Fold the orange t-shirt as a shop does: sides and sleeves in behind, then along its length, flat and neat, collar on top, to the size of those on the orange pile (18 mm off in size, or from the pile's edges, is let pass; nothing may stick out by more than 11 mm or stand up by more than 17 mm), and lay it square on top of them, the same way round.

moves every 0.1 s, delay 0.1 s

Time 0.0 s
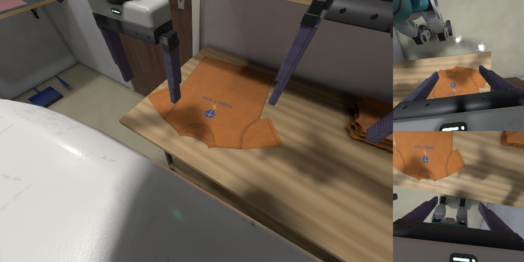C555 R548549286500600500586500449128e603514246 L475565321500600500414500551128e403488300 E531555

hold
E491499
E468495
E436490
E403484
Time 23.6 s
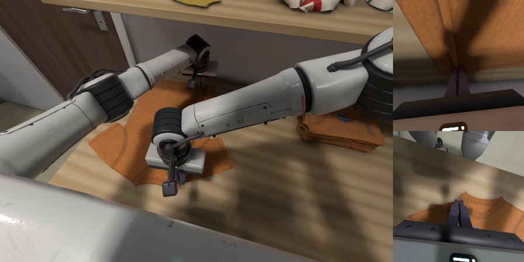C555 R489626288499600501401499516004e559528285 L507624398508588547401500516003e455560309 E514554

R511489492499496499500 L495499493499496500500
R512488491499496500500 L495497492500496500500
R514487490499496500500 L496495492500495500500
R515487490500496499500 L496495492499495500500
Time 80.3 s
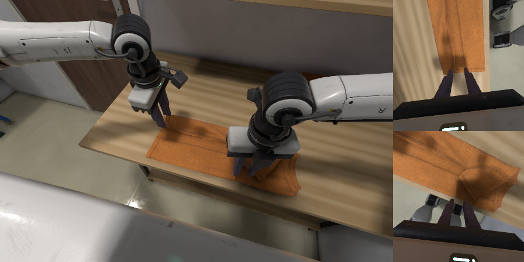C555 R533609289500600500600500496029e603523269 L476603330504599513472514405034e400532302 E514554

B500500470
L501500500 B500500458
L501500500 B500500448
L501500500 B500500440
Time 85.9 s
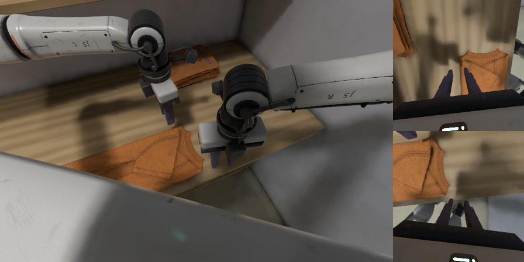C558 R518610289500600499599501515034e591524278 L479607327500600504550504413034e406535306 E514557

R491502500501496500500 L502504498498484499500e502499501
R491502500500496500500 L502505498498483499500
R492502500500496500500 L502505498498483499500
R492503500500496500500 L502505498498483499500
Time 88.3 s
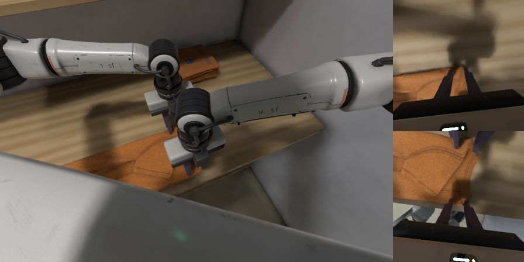C558 R500621289500600500592500540034e572532284 L484621325500600500592500540034e411543308 E514557

hold
hold
R499502500 L499502500
R499504500 L498504500
R498506500499500500500 L498506500
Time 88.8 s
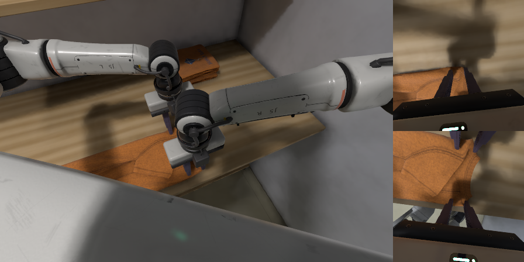C558 R500621289500600500592500540034e572532284 L484621325500600500592500540034e411543308 E514557

R498506500 L498506500501499500497
R498506500 L498506499
R498505500 L498505499500500500500
hold
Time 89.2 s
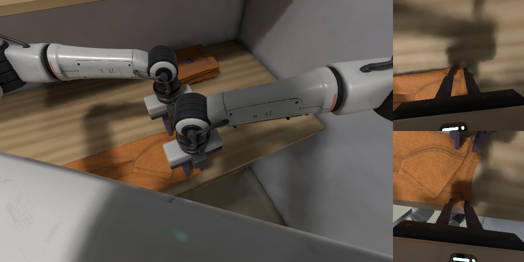C558 R499624289500600499592500540034e571534284 L483624325500600501591500541031e411545308 E514557

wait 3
L500501500500500500505
hold
hold
R500501500 L500501500500500500497
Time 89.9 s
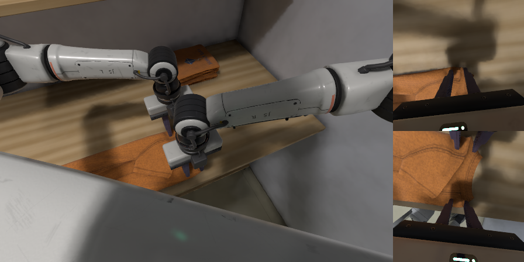C558 R499624289500600499592500540034e571534284 L483624325500600500592500540036e411545308 E514557

L500502500
R500502500
hold
R500502500 L500502500
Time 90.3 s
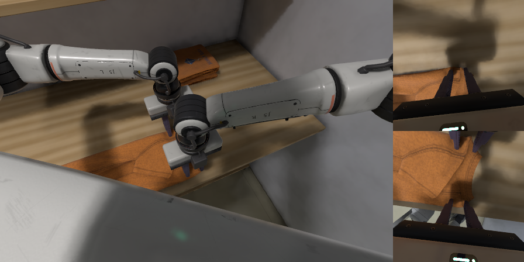C557 R499624289500600500592500540034e571534284 L483624325500600500592500540033e411545308 E514557

hold
hold
R500502500
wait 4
R500502500500500500493 L500503500500500500493
hold
L500502500
R500503500500499500504
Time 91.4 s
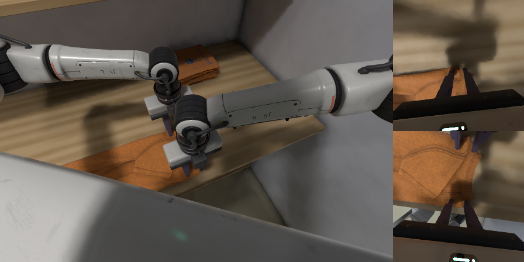C557 R499625289499600500592501540029e571534284 L483624325499600500592501540027e411545308 E514557

hold
hold
R501502501500500499496 L500502501500500499496
hold
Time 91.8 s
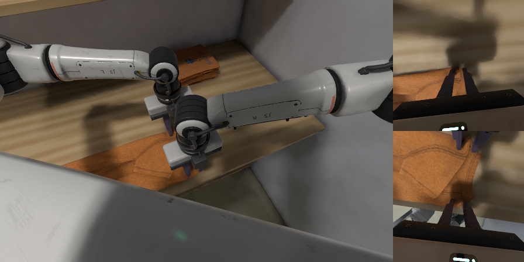C557 R499625289499600500591501541028e571534284 L483624325499600500592501540023e411545308 E514557

R501503500500500499495
hold
L500503500
hold
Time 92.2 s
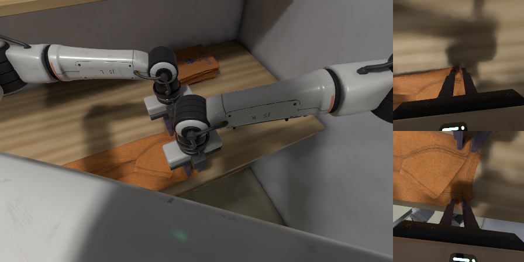C557 R499625289500600500591501541024e571534284 L483624325500600500592500540023e411545308 E514557

R501502501500500500494 L500502500500500500494
R501503501
L501503501
hold
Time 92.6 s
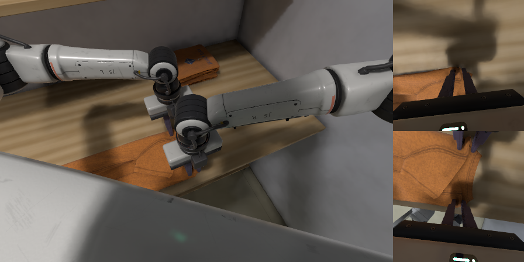C557 R499625289499600499591501541019e571534284 L483624325500600500592500540023e411545308 E514557

L500503500500500500490
hold
R501503500500501499495 L500502500500500499504
hold
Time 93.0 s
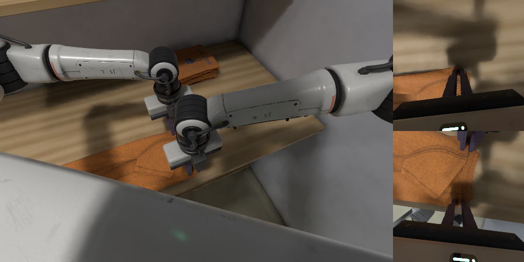C557 R499625289499600499591501541019e571534284 L483624325499600500592501540010e411545308 E514557

hold
hold
hold
L500503500
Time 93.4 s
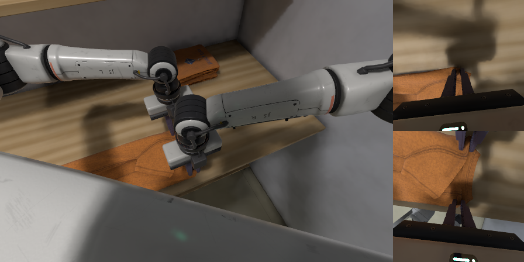C557 R499625289499600500592501540014e571534284 L483624325500600500592500540014e411545308 E514557

R502503501500500499495 L500503500500500500495
hold
L500502500500500500495
hold
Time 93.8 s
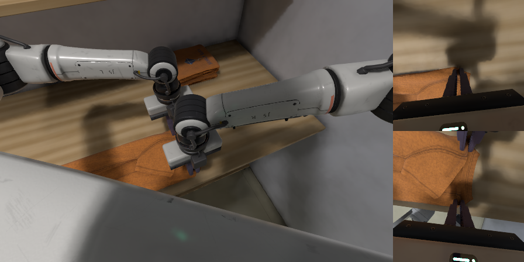C557 R499625289500600499592501540010e571534284 L483624325500600500592500540009e411545308 E514557

R502503500500500500497 L500503501500500500497
hold
R501503500 L500502500
L500502500500500500504
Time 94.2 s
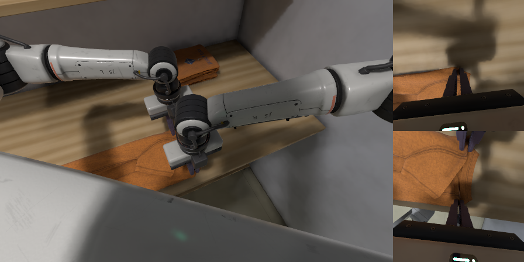C557 R499625289499600500592501540006e571534284 L483624325500600500592500540009e411545308 E514557

hold
L500502501500500500509
L500502501500500500490
hold
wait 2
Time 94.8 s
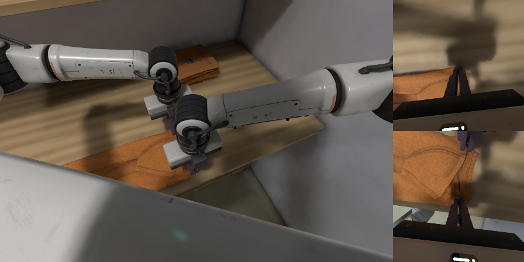C557 R499624289499600500592501540006e571534284 L483624325500600500592500540006e411545308 E514557

hold
hold
hold
R501504500
hold
R501503500
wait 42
R501500500500500499500 L500501501
R501498500 L500499501
R501497500 L501497501501499500500
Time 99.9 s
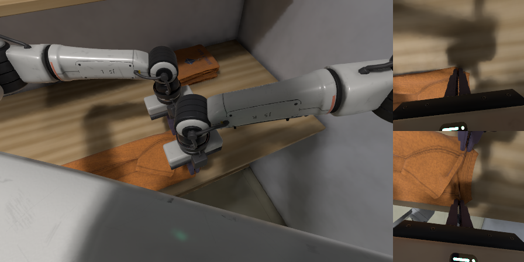C557 R499624289500600500592500540006e571534284 L483624325500600500592500540004e411545308 E514557

R502496501500500500495 L502496501
R502496502500500499500 L503496502500500499500
R503497502 L504497502500500499500
R506498503501500498500 L506498504501499498500
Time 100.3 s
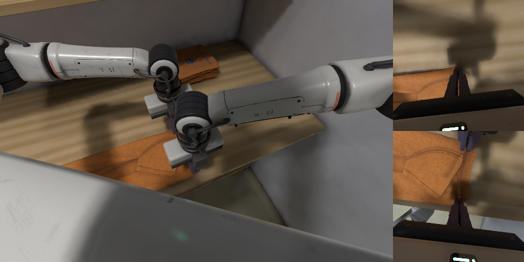C558 R500623289501600500592500540002e571533284 L484623325500600500592500540004e411544308 E514557

R511499504 L510499505
R516500506501500498500 L515500507501500498500
R520500508501500497500 L520500509502500497500
R524500510501500497500 L524499510502500497500
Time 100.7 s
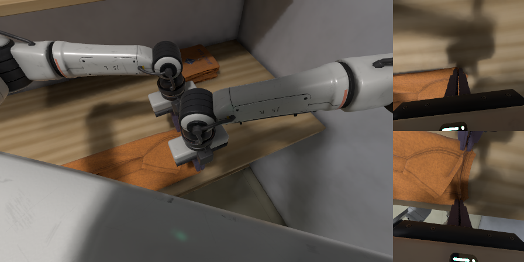C558 R504622291503600501592497540002e574532284 L488622327503600501591497541004e414545309 E514557

R528500512502500497500 L528499512501500497500
R531500514502500497500 L532500514501500497500
R533499515501500496500 L534500514502500496500
R534499515501500496500 L534500515502500496500
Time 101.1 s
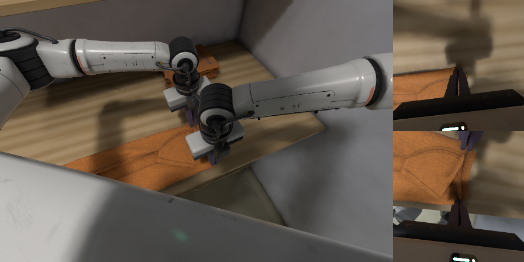C558 R516622296507600503591492540002e581530282 L500622332507600503591493541004e423546312 E514557

R534500515501500496500 L533500515502500496500
R533500514502500496500 L532499514502500496500
R531499513502500496500 L531499514503500496500
R529499512502500495500 L530499513503500495500
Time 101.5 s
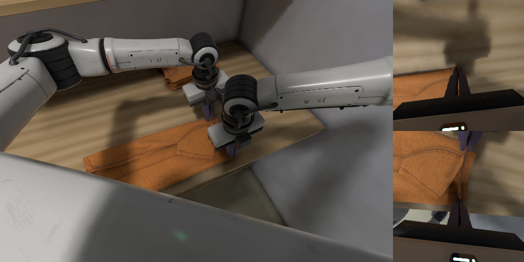C558 R531622303512599505591486540002e589528279 L515622338512599505591487540004e435547313 E514557

R529500513502500494500 L529500512503500494500
R528500513503500494500 L527500512503500494500
R527499512503500494500 L527499512503500494500
R526499511503500494500 L526499512503500494500
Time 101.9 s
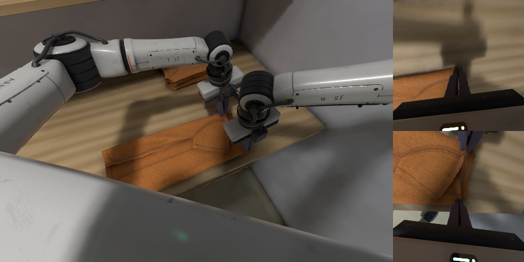C558 R544621308520598508589478539002e594526276 L527621344519598508589479540004e444549313 E514557

R525499511502501494500 L525499512503500494500
R524500510502500494500 L524499511503499494500
R522499510502500495500 L523499510503499494500
R521499509502500496500 L521500509503500495500
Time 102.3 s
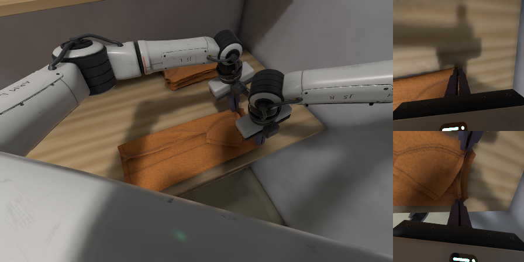C558 R555621313528595512587469538002e596524275 L538621349527595512587470539004e451550312 E514557

R520500509502500496500 L520500509502500495500
R518500508502500496500 L519499508502500496500
R517499507502500496500 L516499508502500496500
R515499506502500496500 L515499507502500496500
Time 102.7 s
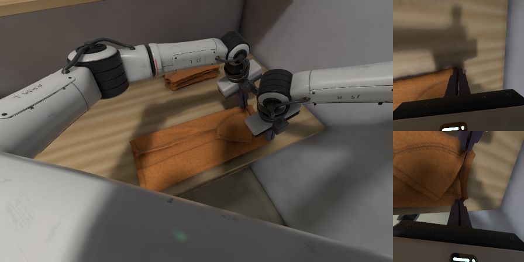C558 R563621317534593514585463537002e598524274 L547621352533593515585464538004e457551311 E514557

R513500506501500497500 L513500505502500497500
R508500504501500498500 L507500503
L502500502
hold
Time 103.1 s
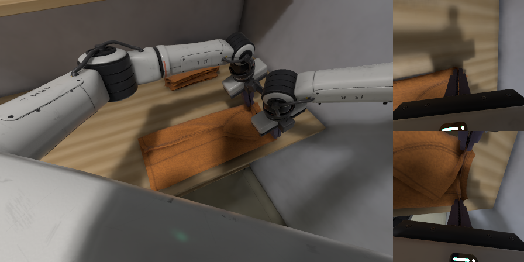C558 R569621319537591516584459537002e599524273 L552621355537591517584459537004e460551310 E514557

hold
R498497499 L498496499500500499500
R495493498 L496493498
R493491497500500499500 L494491497
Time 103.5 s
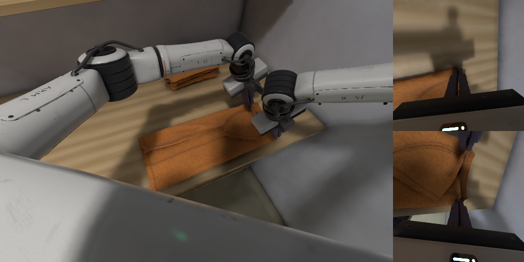C558 R568620319538591516584459537002e599523273 L552620355537591517583459537004e460551310 E514557

R493491497 L493491497500501499500
R492490496 L492490497
R490490496e494491502 L490490496500500499500
R488489495 L489489494
